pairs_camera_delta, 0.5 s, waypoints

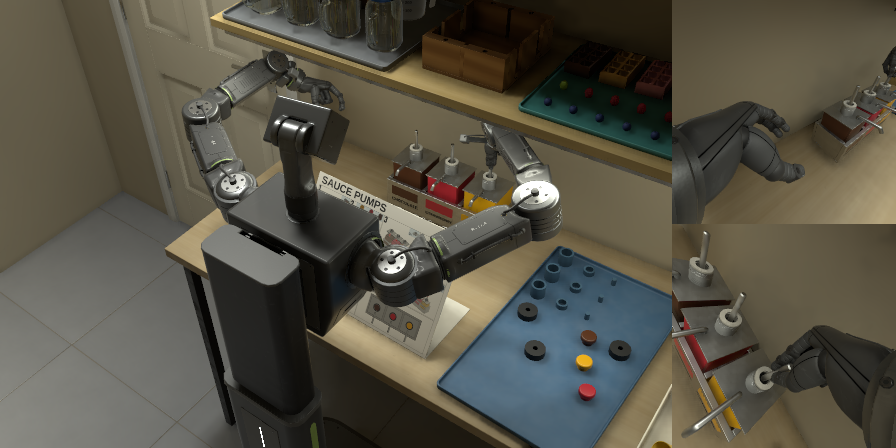R 389 -153 1894, 6 75 66, 22 -66 72, 1, tips 13 31 105, 20 43 106, 6 45 105, -8 35 50, -18 34 46. L -11 -314 2095, 44 89 11, -80 44 -42, 49, tips 13 -8 104, 20 -70 106, 5 -70 106, -8 -34 55, -18 -33 50. Base. Camera 1391, -6 -75 -66

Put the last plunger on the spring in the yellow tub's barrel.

R: position x=-1 y=+4 z=+3 grip=-1 thumb thumb_x=+2 thumb_y=+6 thumb_z=-1 index index_x=-1 index_y=-4 index_z=-1 middle middle_x=+0 middle_y=-3 middle_z=-2 ring ring_x=+0 ring_y=+0 ring_z=+0 little little_x=+0 little_y=+0 little_z=+0 | L: position x=+0 y=+0 z=+0 grip=-1 thumb thumb_x=+0 thumb_y=+1 thumb_z=+0 index index_x=+0 index_y=+0 index_z=+0 middle middle_x=+0 middle_y=+0 middle_z=+0 little little_x=+0 little_y=+0 little_z=+0 | base forward=+0 left=+0 turn_left=+0.0
